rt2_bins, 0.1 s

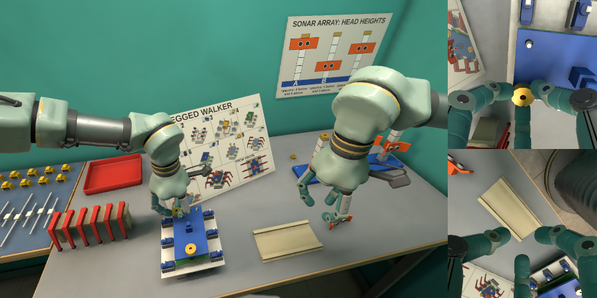R 345 -289 224, 0 0 -100, -34 94 0, 30, tips 0 -23 146, 20 12 147, -20 11 147. L 488 20 114, 0 0 -100, -82 -57 0, 19, tips 0 18 147, 13 -11 146, -15 -8 146. Base. Head -13 38. Camera 110 -21 602, 76 -18 -62, -23 -97 0

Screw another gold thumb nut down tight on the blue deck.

0 128 128 128 128 128 128 202 128 128 128 128 128 128 128 128 128 129 128 129 128 128 127 215 128 130 128 130 128 128 127 128 128 128 128 128 128 128
